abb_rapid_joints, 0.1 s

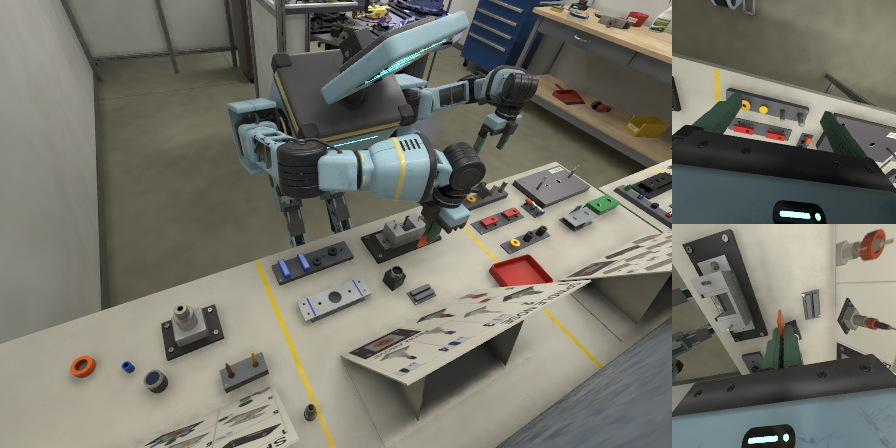R joints 141 5 -95 75 -69 93 -20, 521 25 162, 0 0 -100, 100 -1 0, 3. L joints 132 98 -72 128 109 -114 35, 300 454 161, 0 -1 -100, -1 100 -1, 110. Torso joints 357. Base. Camera 844 -456 734, -57 37 -73, 46 88 8
T_ROB_R: MoveAbsJ [141.3,4.9,-94.7,74.5,-69.3,92.9,-20.0], vmax, fine, tool0;
T_ROB_R: g_MoveTo 2.8;
T_ROB_L: MoveAbsJ [132.4,97.9,-71.5,127.9,108.8,-113.9,34.7], vmax, fine, tool0;
T_ROB_L: g_MoveTo 110.0;
Set_torso [357.1];
Set_base [0.0,0.0,0.0];

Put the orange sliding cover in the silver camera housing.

T_ROB_R: MoveAbsJ [142.9,5.5,-92.8,83.3,-67.5,92.1,-11.5], vmax, fine, tool0;
T_ROB_R: g_MoveTo 0.5;
Set_base [0.0,-0.2,0.0];
